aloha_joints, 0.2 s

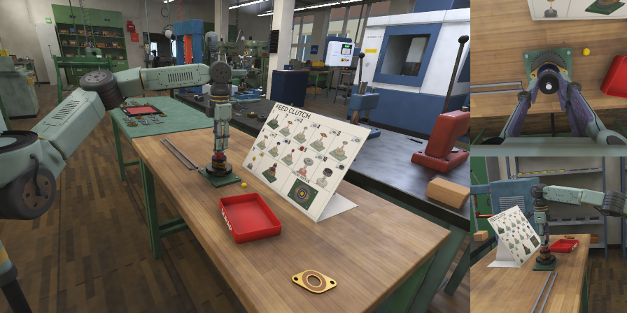R joints -59 115 88 77 66 97 -18, 771 174 1002, 0 0 -100, -2 -100 0, 34. Torso joints 618. Base. Camera 406 -575 1304, 46 80 -39, 87 -49 4
[-1.032, 2.003, 1.537, 1.337, 1.157, 1.694, -0.317, 0.28, 0.618, 0.000, 0.000, 0.000]

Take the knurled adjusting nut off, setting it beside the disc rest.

[-1.032, 2.010, 1.543, 1.329, 1.143, 1.697, -0.807, 0.20, 0.619, 0.000, 0.000, 0.000]
